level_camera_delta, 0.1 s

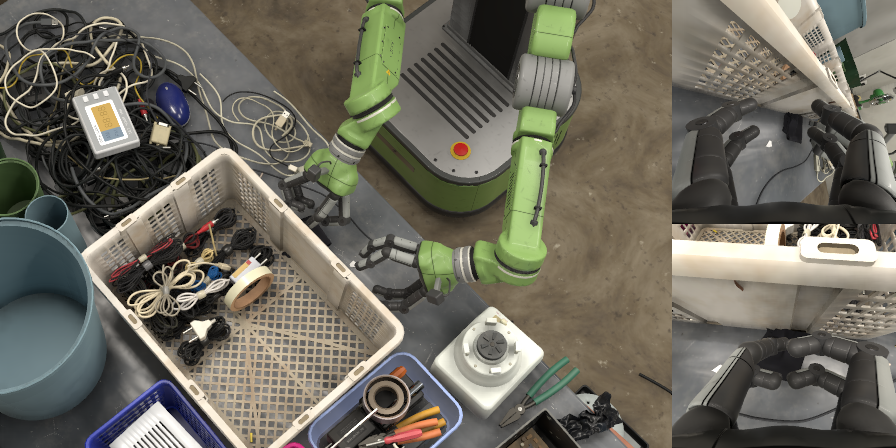R -41 1735 776, -48 68 -56, -76 0 65, 0, tips 0 0 147, 18 11 108, -18 11 108, -18 -11 108. L 80 1704 664, -93 38 0, -31 -77 56, 60, tips 18 38 147, 18 -38 147, -18 -38 146, -18 38 146. Camera 1795, 1 91 41, 100 -1 0

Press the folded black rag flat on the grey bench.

R510509474500501501500t501500500i500500500m500500500r500500500 L500500500500500500500t500500500i500500500m500500500r500500500
